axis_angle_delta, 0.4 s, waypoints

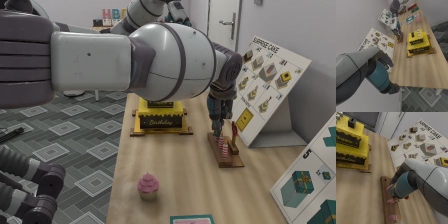R 749 -268 846, 0 0 -100, 58 82 0, 0, tips 21 46 153, 24 72 155, 9 56 79. L 716 240 1004, 0 0 -100, -37 93 0, 68, tips 22 -14 153, 30 -102 155, 6 -102 154. Base. Camera 487 -1012 1239, 14 91 -40, 99 -15 0

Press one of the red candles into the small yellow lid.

right position: -0.5 0.6 6.0; thumb: 0.2 1.4 -0.5; index: 0.3 -1.5 -0.5; middle: 0.0 0.0 0.0
left position: 0.0 0.0 0.0; gripper: 6.8; thumb: 0.0 0.0 0.0; index: 0.0 0.0 0.0; middle: 0.0 0.0 0.0
base: 0.0 0.0 0.0
